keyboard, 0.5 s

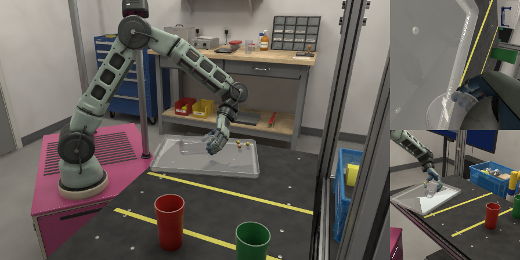R 46 465 944, -77 62 -15, 35 21 -91, 57, tips 12 5 104, 18 74 105, 4 75 105, -11 74 102, -23 71 92. Camera 528, 0 39 92, 100 0 0

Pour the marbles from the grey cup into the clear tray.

> a10 r59 s30 k3 e9 l17 x15
